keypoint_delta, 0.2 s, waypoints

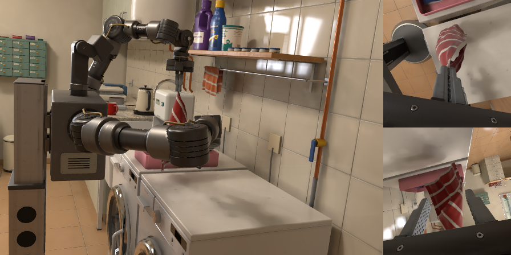R 17 344 1378, -30 49 82, -94 0 -34, 60. L -45 130 1588, 0 100 0, 99 0 -11, 2. Base. Camera 1375, 2 18 98, 100 -8 0

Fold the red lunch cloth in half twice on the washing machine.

R499499503500498502500499502 L501500502495500497506500502 B500500500
